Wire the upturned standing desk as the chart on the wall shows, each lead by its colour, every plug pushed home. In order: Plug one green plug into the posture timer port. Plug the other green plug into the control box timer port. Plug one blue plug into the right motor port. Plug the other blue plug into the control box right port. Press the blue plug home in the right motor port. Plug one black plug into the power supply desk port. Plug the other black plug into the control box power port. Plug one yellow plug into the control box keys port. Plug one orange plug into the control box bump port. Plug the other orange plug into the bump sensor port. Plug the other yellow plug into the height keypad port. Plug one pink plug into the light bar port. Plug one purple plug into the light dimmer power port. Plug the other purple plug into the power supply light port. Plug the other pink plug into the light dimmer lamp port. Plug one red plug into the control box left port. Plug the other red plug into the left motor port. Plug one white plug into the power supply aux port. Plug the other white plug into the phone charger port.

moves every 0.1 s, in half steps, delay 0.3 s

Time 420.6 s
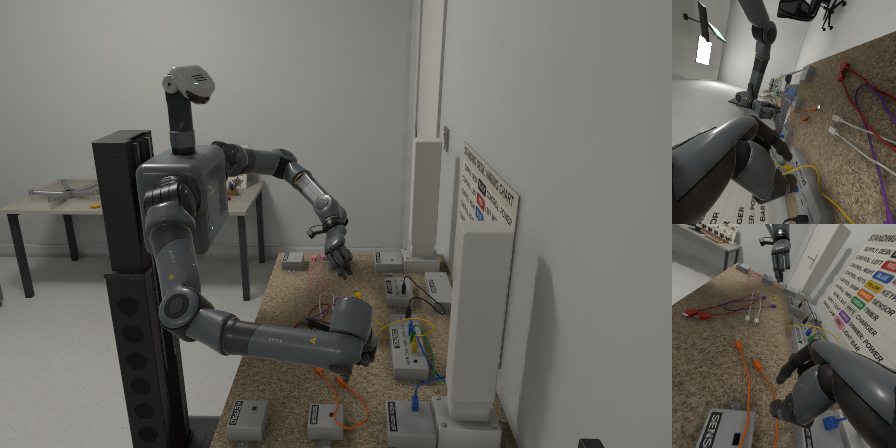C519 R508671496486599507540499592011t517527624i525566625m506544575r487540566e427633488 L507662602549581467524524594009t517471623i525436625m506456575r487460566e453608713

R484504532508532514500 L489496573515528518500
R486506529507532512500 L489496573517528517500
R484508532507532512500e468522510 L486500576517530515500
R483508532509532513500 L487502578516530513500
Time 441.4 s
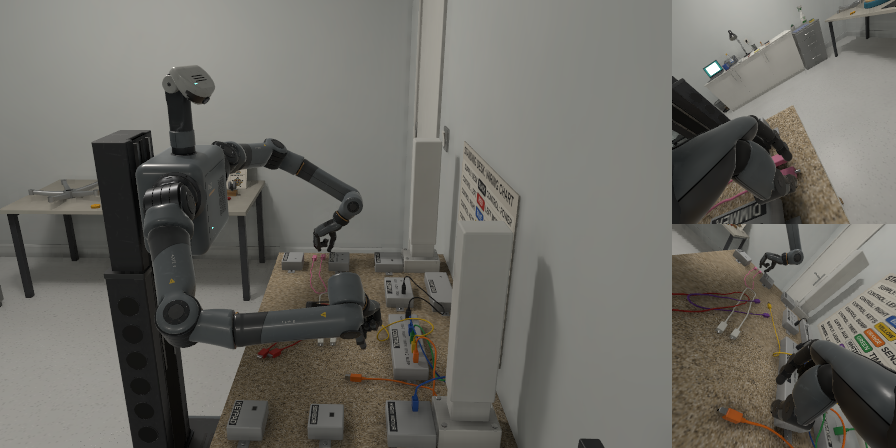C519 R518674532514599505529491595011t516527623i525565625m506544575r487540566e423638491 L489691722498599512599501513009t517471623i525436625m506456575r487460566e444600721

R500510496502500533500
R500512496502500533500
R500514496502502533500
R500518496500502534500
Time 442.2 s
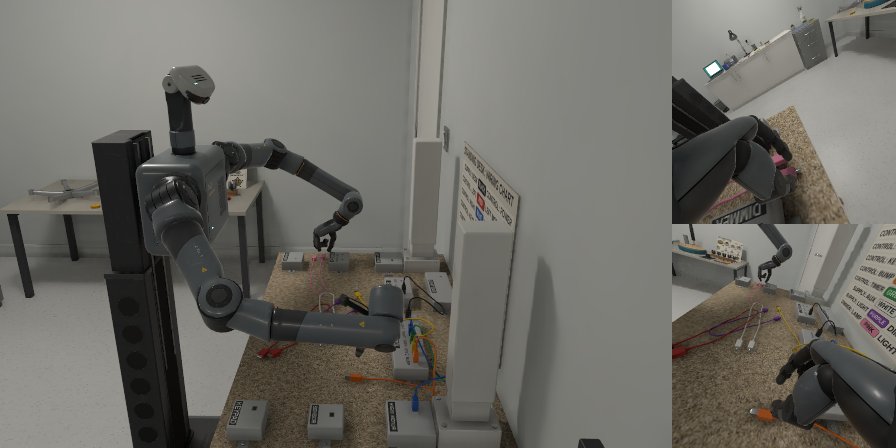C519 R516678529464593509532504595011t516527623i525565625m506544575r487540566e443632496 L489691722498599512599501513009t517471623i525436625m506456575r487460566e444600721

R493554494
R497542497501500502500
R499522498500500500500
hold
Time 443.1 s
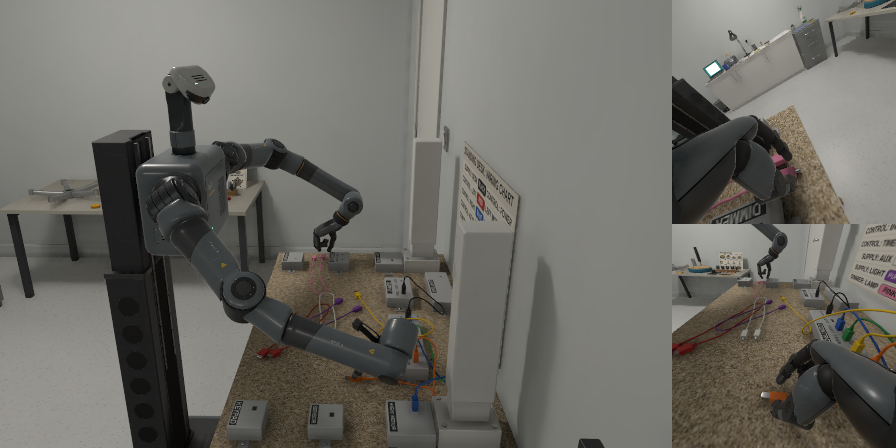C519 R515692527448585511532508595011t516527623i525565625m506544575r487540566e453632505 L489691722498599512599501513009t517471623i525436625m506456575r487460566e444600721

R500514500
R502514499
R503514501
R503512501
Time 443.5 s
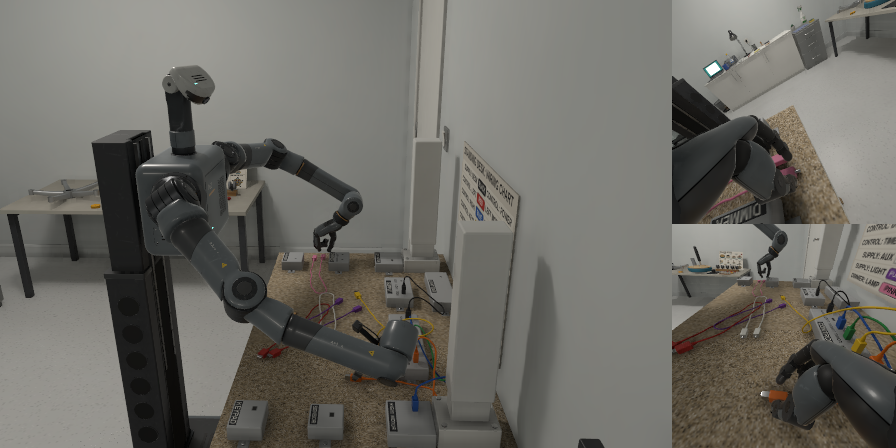C519 R515694528448585511532508595011t516527623i525565625m506544575r487540566e453632506 L489691722498599512599501513009t517471623i525436625m506456575r487460566e444601721

R503510501
hold
hold
R499502498500502500500
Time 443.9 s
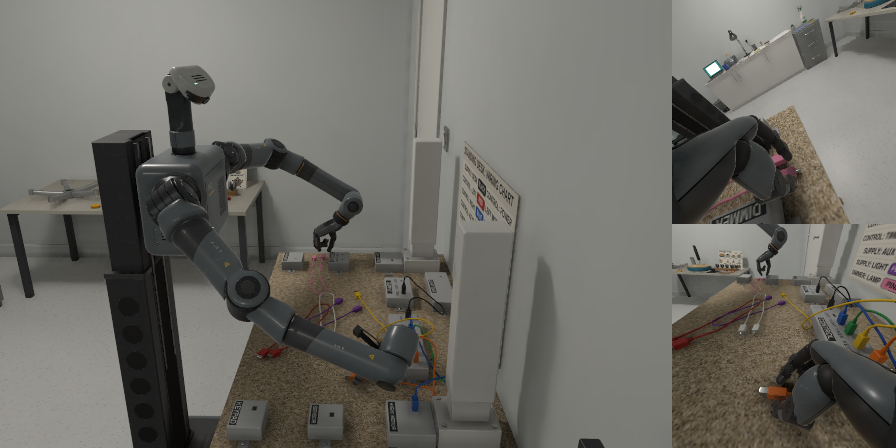C519 R515697528448585511532508595011t516527623i525565625m506544575r487540566e455632508 L489691722498599512599501513009t517471623i525436625m506456575r487460566e444601721

Rt500501501
hold
Rt500502500i500497500
Rt500506500i500495500
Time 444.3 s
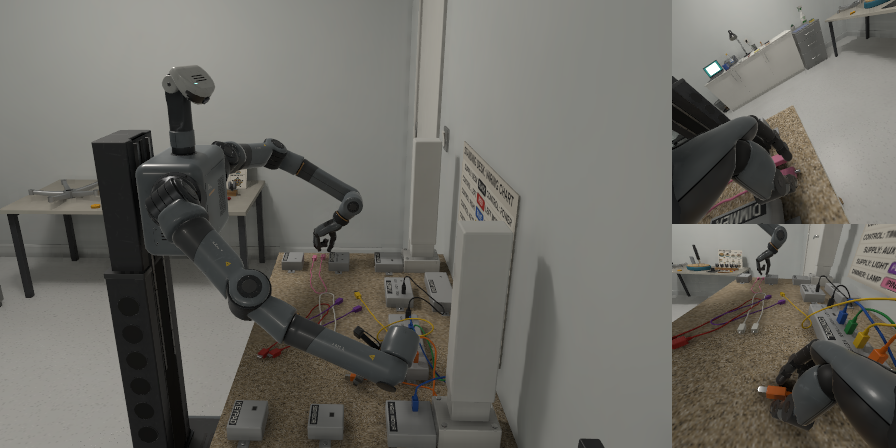C519 R515697528448585511532508594011t517527623i525565625m506544575r487540566e455632508 L489691722498599512599501513009t517471623i525436625m506456575r487460566e444600721

Ri500495500
Rt500506500i500495500
Rt499507499i499495500
Rt499508499i499494500
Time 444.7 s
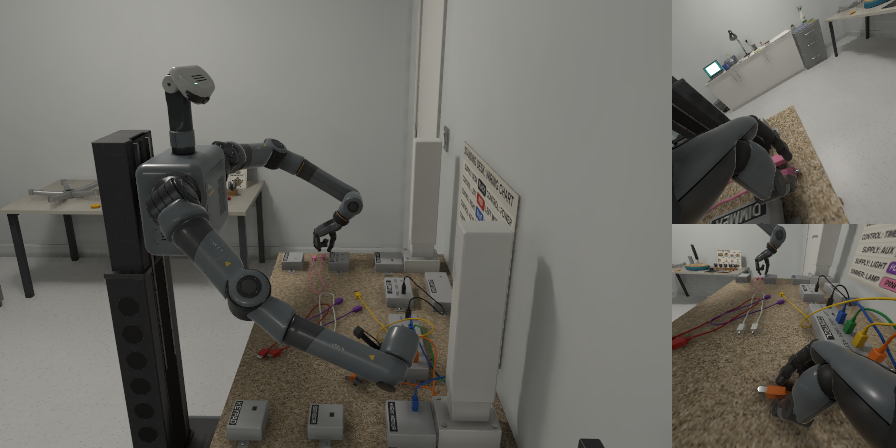C519 R515697528448585511532508594009t517528624i525563625m506544575r487540566e455632508 L489691722498599512599501513009t517471623i525436625m506456575r487460566e444601721

Rt499504499i500497500
Rt500510497i499492497m500500499
Rt501517494i499485493m500500497r500500497
Rt501522492i498481491
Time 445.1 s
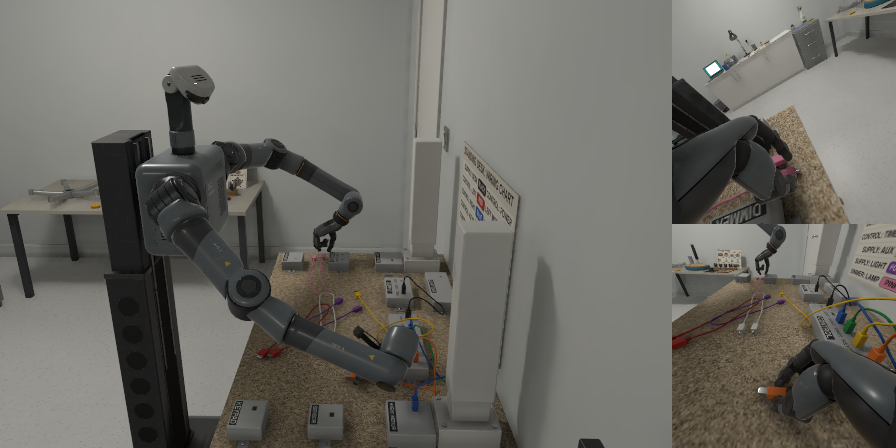C519 R515697527448585511533508594002t518532624i524558626m506544575r487540566e455632508 L489691722498599512599501513009t517471623i525436625m506456575r487460566e444601721

Rm500500497r500500497
Rt502522492m500500497r500500497
Rm500500497r500500497
Rm500500497r500500497
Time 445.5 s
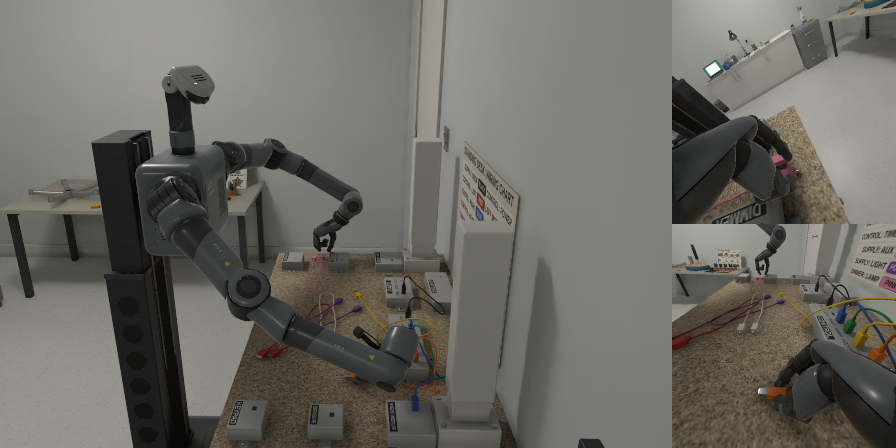C519 R515697527448585511533508594000t517533624i524556625m506544572r487540564e455632508 L489691722498599512599501513009t517471623i525436625m506456575r487460566e444601721

hold
Ri498481491m500500497r500501497
R501498502
R501492502m500500497
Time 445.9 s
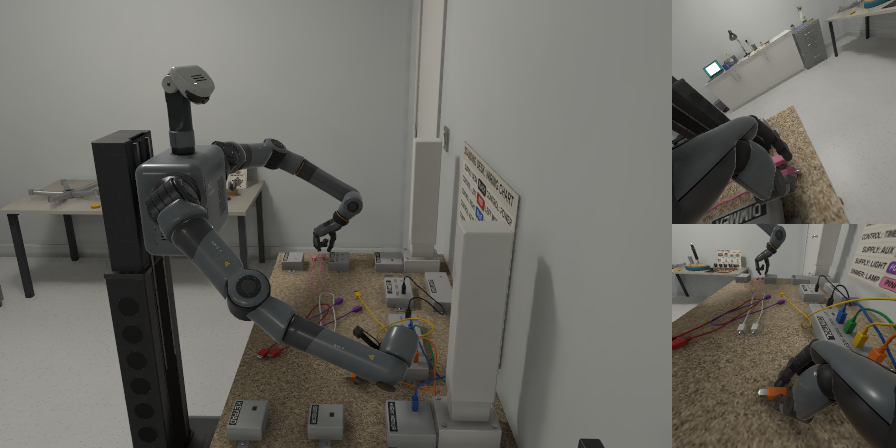C519 R515697528448585511533508594000t516534624i524556625m506544568r487540560e455632508 L489691722498599512599501513009t517471623i525436625m506456575r487460566e444601721

R500484500t505521493m500500497r500501499
R500478500t507514496i499487495m500501498
R498484501t506509498i499491497r500501499
R500494500r500501499
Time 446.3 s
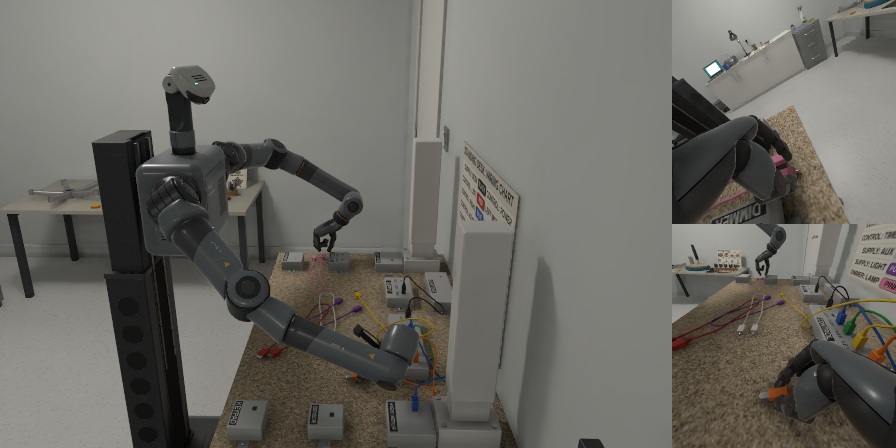C519 R515696528448585511532508594000t514535623i524556625m506544566r487541558e455632508 L489691722498599512599501513009t517471623i525436625m506456575r487460566e444601721

Ri499490496
hold
hold
hold
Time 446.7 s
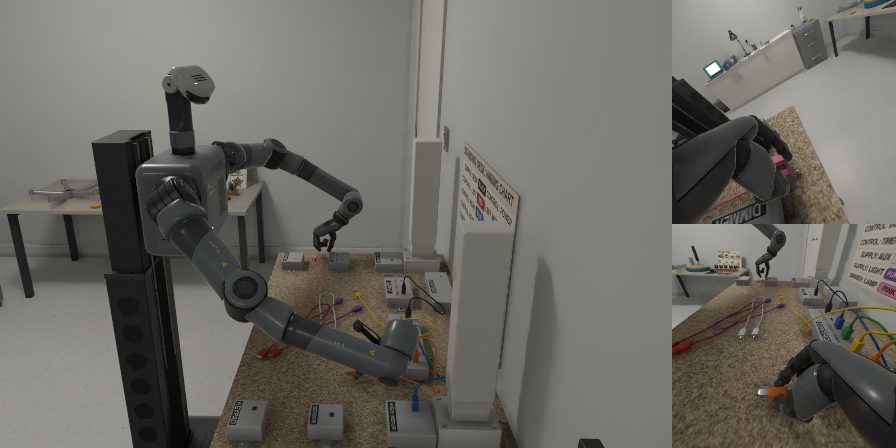C519 R515693528448585511533508594001t517534624i524557625m506545564r486542556e454632506 L489691722498599512599501513009t517471623i525436625m506456575r487460566e444600721

Re502488493
Re503480486
Re505478485
Re503480486
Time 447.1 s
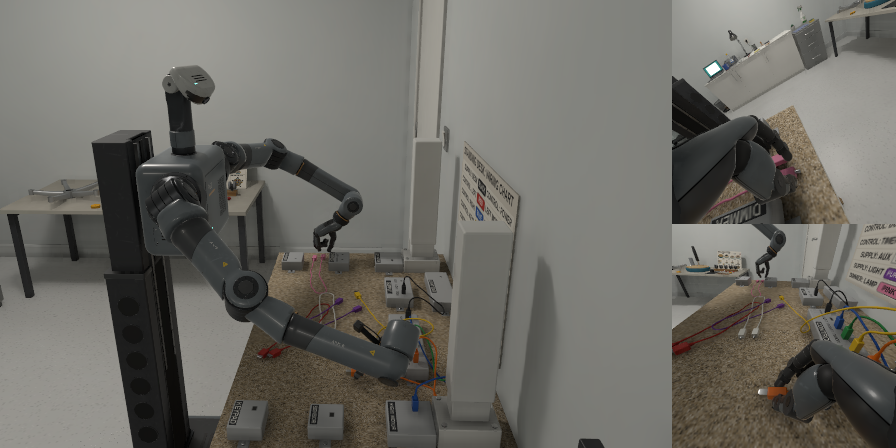C519 R515693528448585511532508594001t517533624i524557625m506545564r486543556e454632506 L489691722498599512599501513009t517471623i525436625m506456575r487460566e444600721

Re504480488
Re505480490
Re506478489
Re507478491
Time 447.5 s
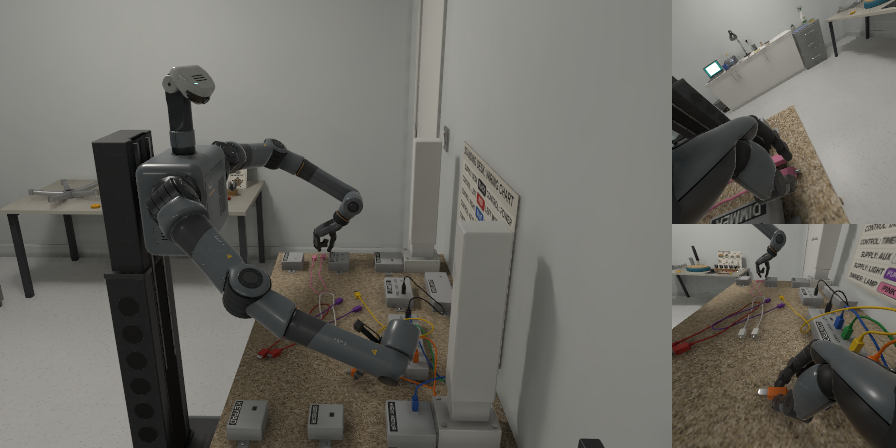C519 R515693528448585511532508594001t517533624i524557625m506545564r486543556e455627504 L489691722498599512599501513009t517471623i525436625m506456575r487460566e444600721

R500496500e505476492
R500484500
R499468498
R497448497501500497500
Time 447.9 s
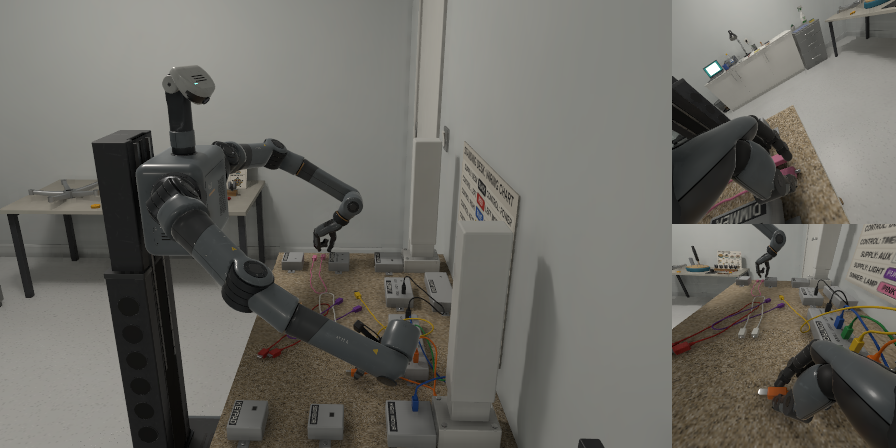C519 R515693528448585511532508594001t517533624i524557625m506545564r486543556e456623501 L489691722498599512599501513009t517471623i525436625m506456575r487460566e444601721

R493432492500500496500
R490430485502502484500
R488438479503504473500t504512497i499489496
R485452478503504469500
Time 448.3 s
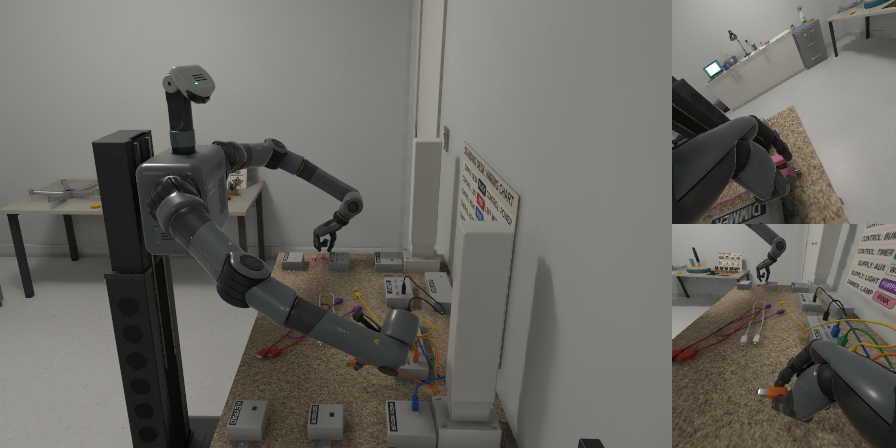C519 R515687528449585511532507594001t517533624i524557625m506545564r486543556e455618497 L489691722498599512599501513009t517471623i525436625m506456575r487460566e444600721

R484464480504504466500t504514496i499487495
R485474482504506466500t504511497i499489496
R485480484504508466500t504513496i499487495
R485482484502508467500t503511497i499488496
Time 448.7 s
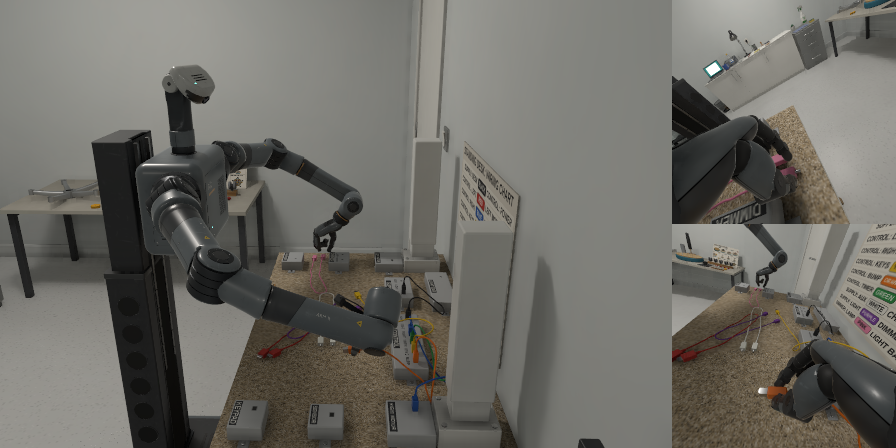C519 R513673523467594513535499594001t517534624i524557625m506545564r486543556e443610485 L489691722498599512599501513009t517471623i525436625m506456575r487460566e444600721

R485484484502508467500
R487486483502510467500t502510497i499489496
R487488483502512467500t503512496i499487494
R487490483500512468500t503514496i499486494
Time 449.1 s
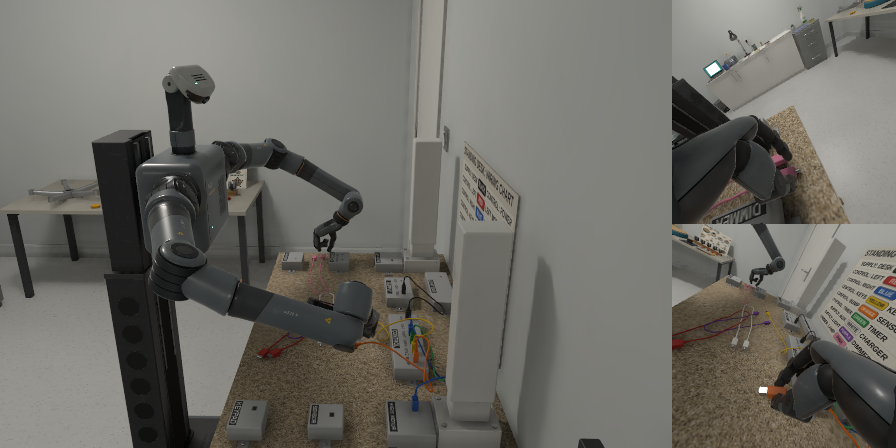C519 R511669520493599515539489591001t518534624i524557625m506545564r486543556e428604477 L489691722498599512599501513009t517471623i525436625m506456575r487460566e444600721

R487490483499512468500t503513496i499488495e445462491
R488492485499514468500t503515495i499487494
R489494487499516468500t503517495i499485494
R489496487499518470500t503518494i498483492
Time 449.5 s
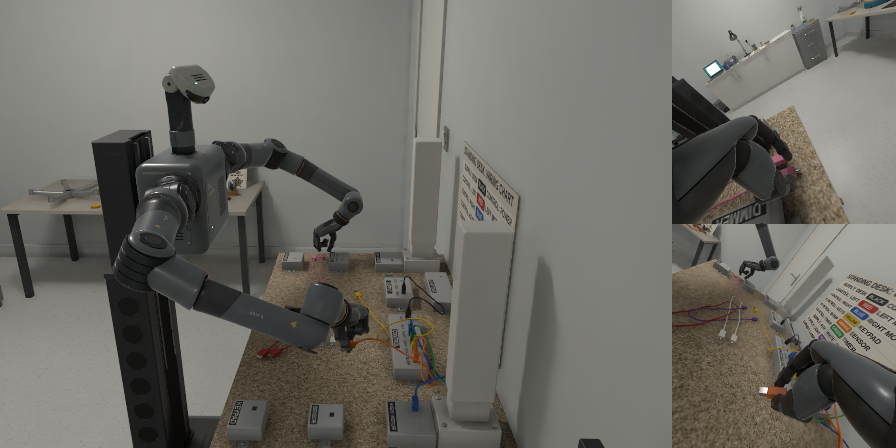C519 R509667517518597515543479588001t518533624i524556625m506545564r486543556e414597474 L489691722498599512599501513009t517471623i525436625m506456575r487460566e444600721

R489496487497518471500t504520493i499481491
R486498486496520472500t504520493i498479491
R488498485496522472500
R488498485496522474500
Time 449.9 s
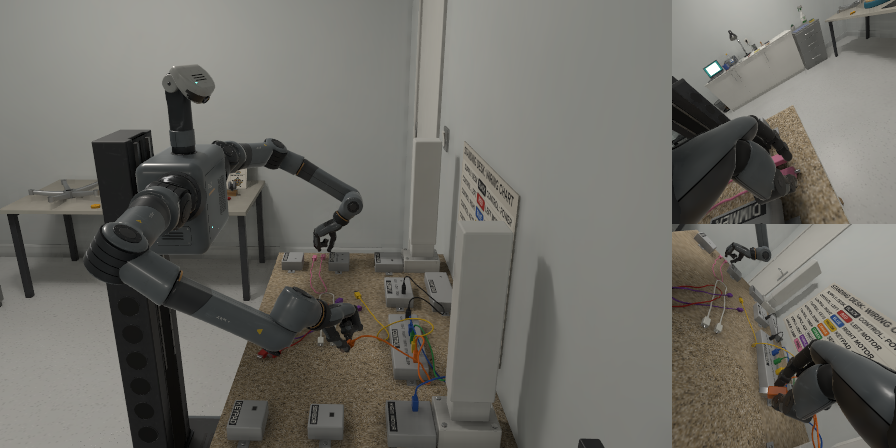C519 R508665514541591510547470583000t517534624i524557625m506545564r486543556e403593473 L489691722498599512599501513009t517471623i525436625m506456575r487460566e444600721

R490496485495524476500t505518494i499483492
R491498487493526477500t505516495i499485493
R491498487493526477500t505514496i499487494
R489498487494528479500t504512496i499488495
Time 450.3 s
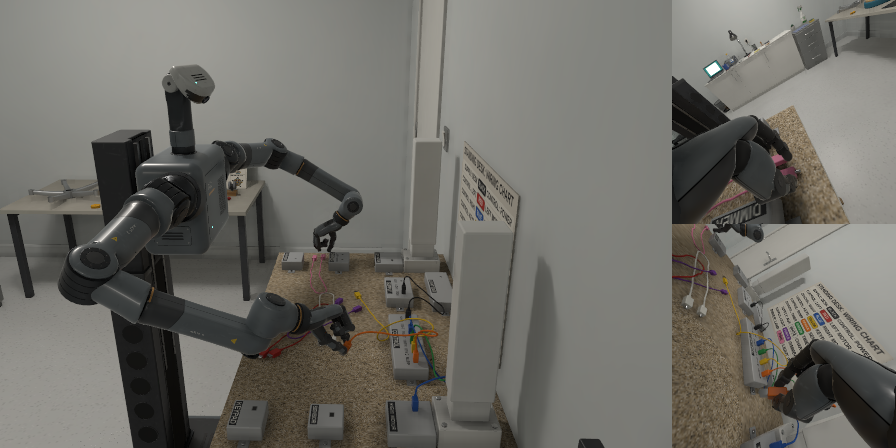C519 R506665510559581499553462576000t516534624i524556625m506545564r486543556e387605476 L489691722498599512599501513009t517471623i525436625m506456575r487460566e444600721

R489498489493528481500t504510497i499490496
R491500488492530484500
R494500490492530486500
R496500489493532488500
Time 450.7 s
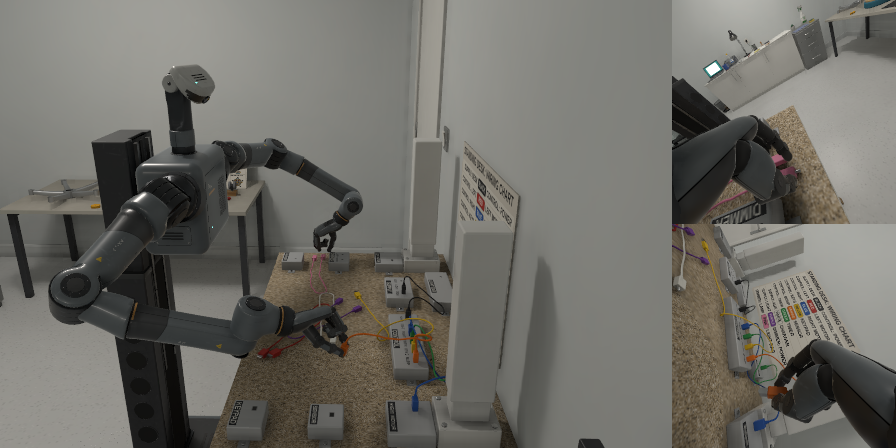C519 R505664507568571484560457568000t517534624i524557625m506545564r486543556e374620485 L489691722498599512599501513009t517471623i525436625m506456575r487460566e444600721

R496500489494532490500
R496500489493532492500
R496502489492534495500
R498502488492534495500
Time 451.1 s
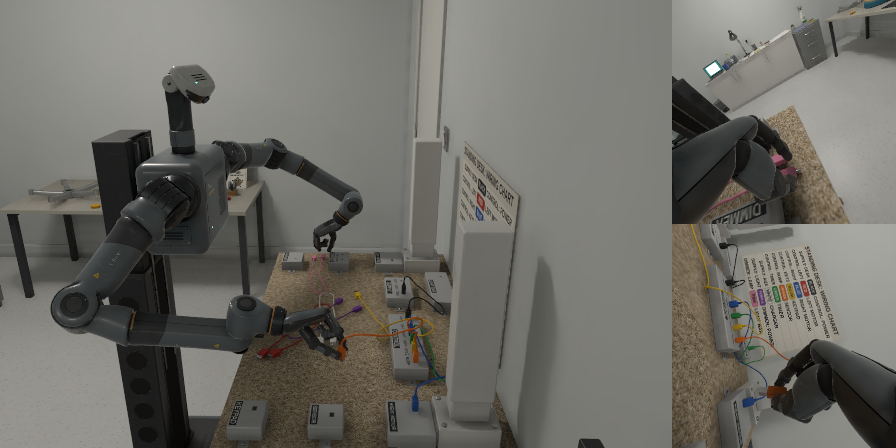C519 R503664504569561462571454553001t518534624i524557625m506545564r486543556e367635498 L489691722498599512599501513009t517471623i525436625m506456575r487460566e444600721

R498502488492532497500
R499504487494532500500e518536540
R499504487494534502500
R499504487494534502500
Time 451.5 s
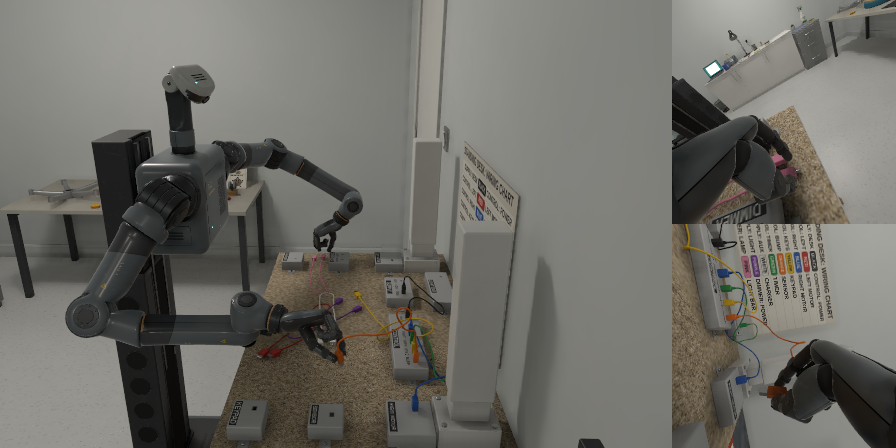C519 R502664500560556442580453537001t518534624i524557625m506545564r486543556e366647512 L489691722498599512599501513009t517471623i525436625m506456575r487460566e444600721

R499506485493532505500
R499506485494532507500t502510497
R499506487495532508500t502511497i499489496
R501510487495530508500t502513496i499487495
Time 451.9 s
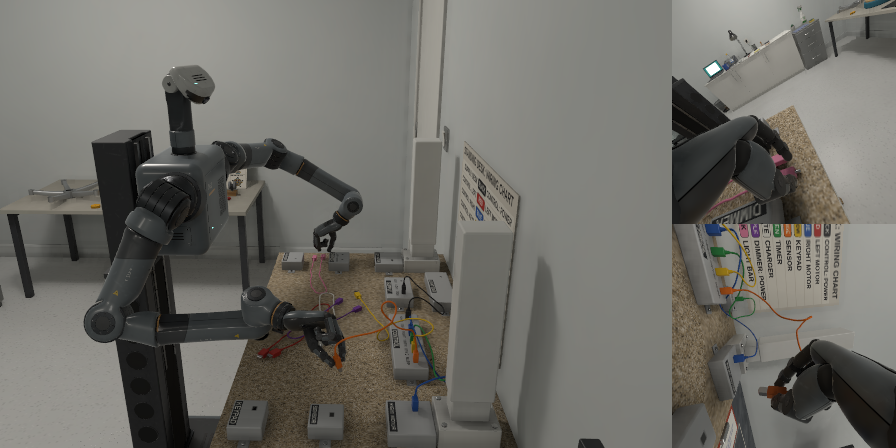C519 R502665497543554427588456519001t518534624i524557625m506545564r486543556e371654521 L489691722498599512599501513009t517471623i525436625m506456575r487460566e444600721

R502512484497530510500t503515496i499485494e544522519
R501518480498530511500t503510497i499490496
R501526480498528511500t503512497i499488496
R498542479499520509500t503510497i499490496
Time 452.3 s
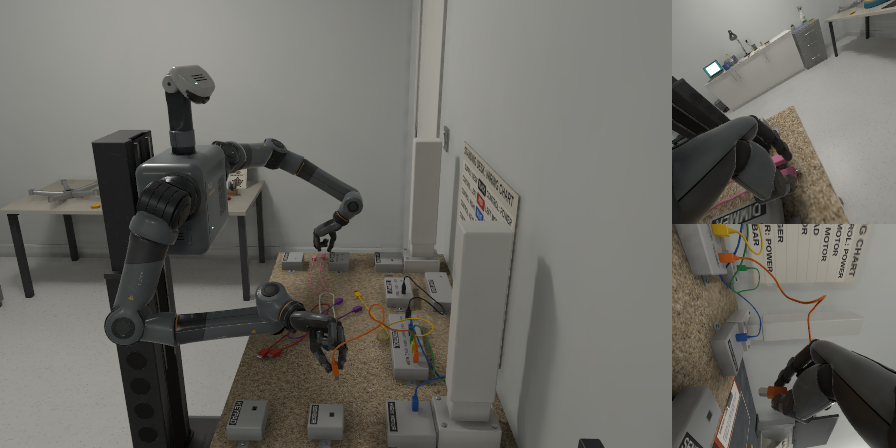C519 R501667493522553418592462500000t517534624i524557625m506545564r486543556e379660527 L489691722498599512599501513009t517471623i525436625m506456575r487460566e444600721

R497554482500512506500
R498552488499506503500
R500540496
R500522500
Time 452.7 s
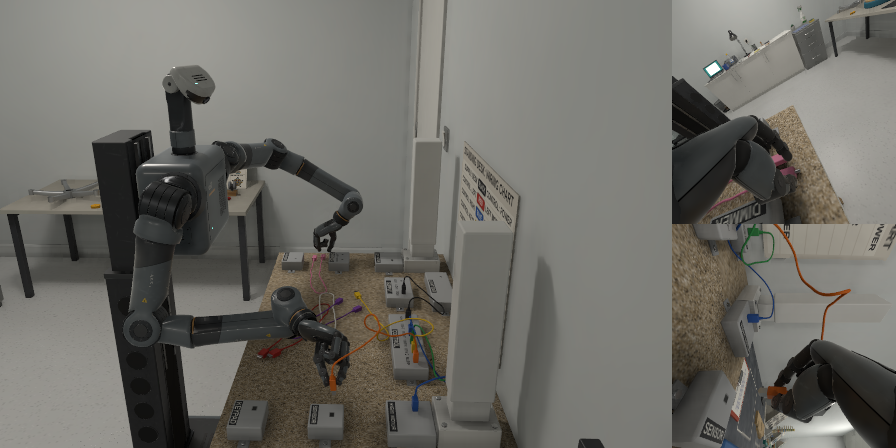C519 R500674489503553415593469483001t518534624i524557625m506545564r486543556e388663531 L489691722498599512599501513009t517471623i525436625m506456575r487460566e444600721

R500508500
hold
hold
hold
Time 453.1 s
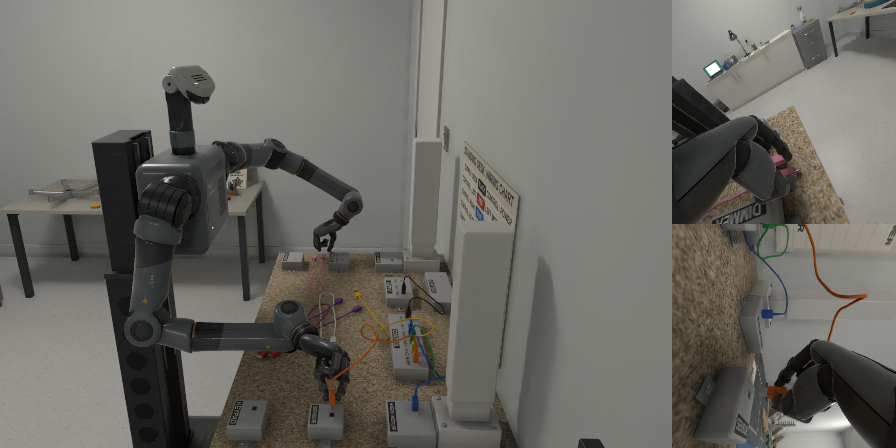C519 R500681488501553415593469482001t518534624i524557625m506545564r486543556e388663531 L489691722498599512599501513009t517471623i525436625m506456575r487460566e444600721

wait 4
R497502499501500502500
R497504499501498504500
R497506499501498504500
R497508499501498504500
R499510498501498504500
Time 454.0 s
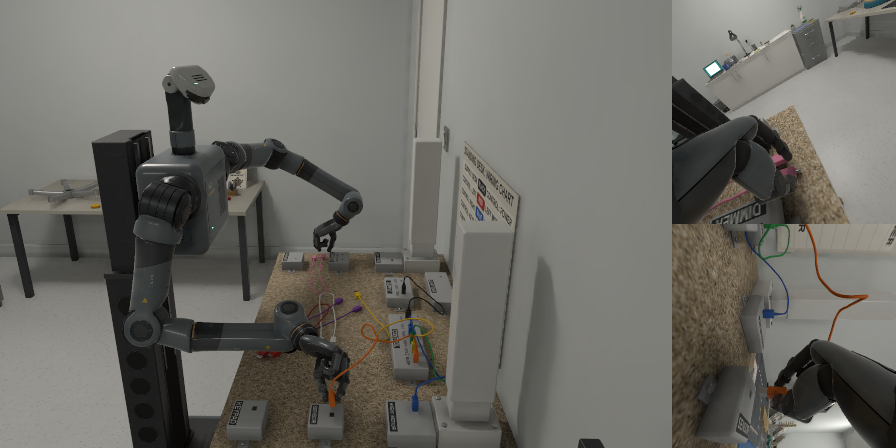C519 R500682487501553415594470482001t518534624i524557625m506545564r486543556e388663531 L489691722498599512599501513009t517471623i525436625m506456575r487460566e444600721

R499508498501498504500
hold
hold
hold
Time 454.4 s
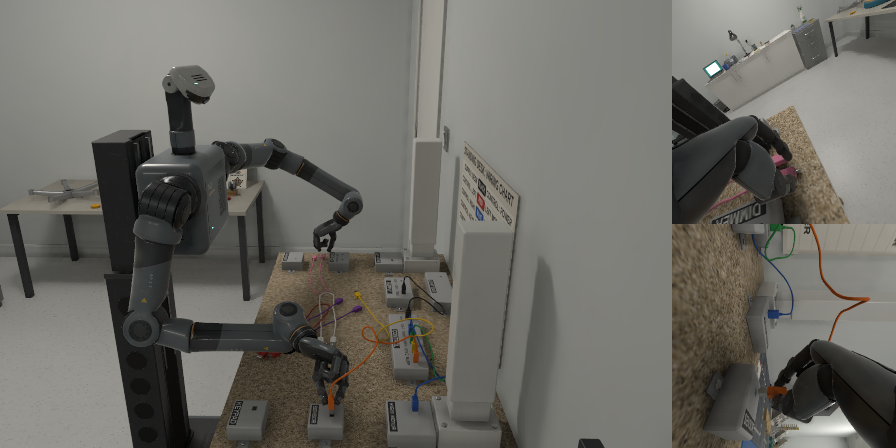C519 R500683487501554416595472483001t518534624i524557625m506545564r486543556e388663531 L489691722498599512599501513009t517471623i525436625m506456575r487460566e444600721

hold
R500502500
R498504501
R498504501
R500504500
R500504500
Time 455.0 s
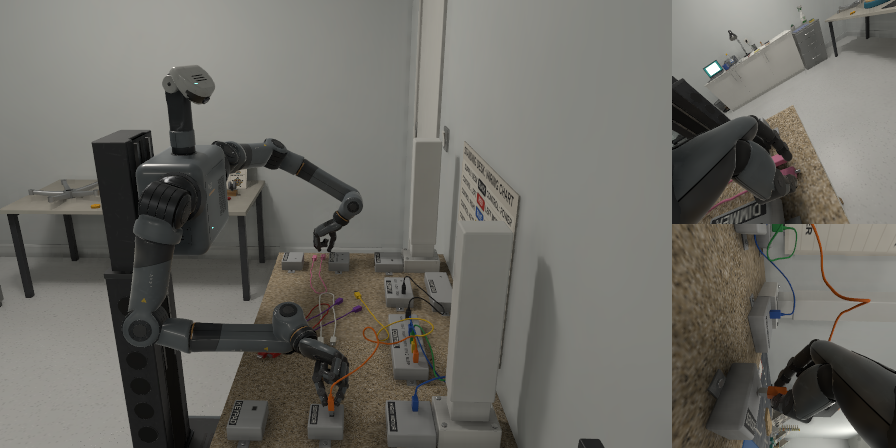C519 R500684487501554416595473483001t518534624i524557625m506545564r486543556e387663531 L489691722498599512599501513009t517471623i525436625m506456575r487460566e444600721

R500504500
hold
R500502500
hold
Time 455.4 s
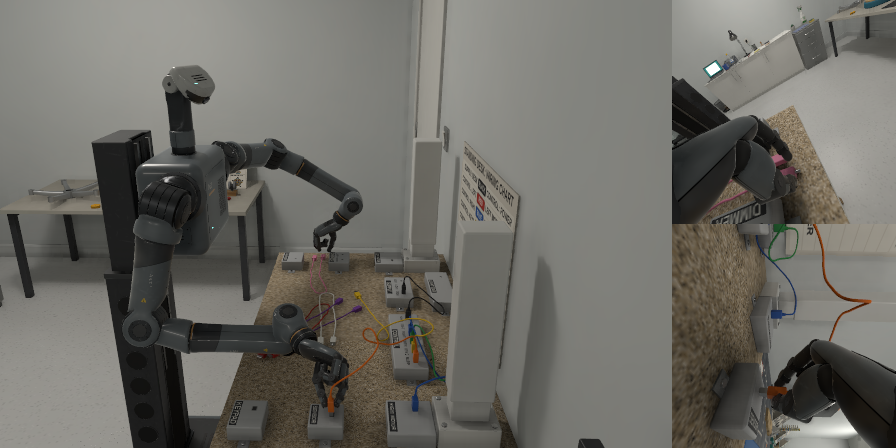C519 R499685487501554416595473483001t518534624i524557625m506545564r486543556e387663531 L489691722498599512599501513009t517471623i525436625m506456575r487460566e444600721

hold
R498504501
R497508499t503514496i499486494
R497510499t503516495i499483493
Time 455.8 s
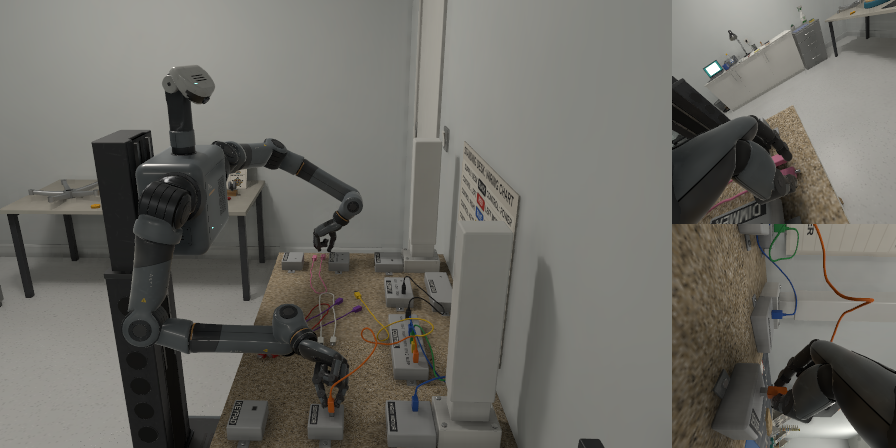C519 R499685487501554416595473483001t518534624i524557625m506545564r486543556e387663531 L489691722498599512599501513009t517471623i525436625m506456575r487460566e444600721

R497510497t503519493i498480491
R495512498t504522492i498477489
R495512498t505525490i498474487
R495514498t506527489i498471485
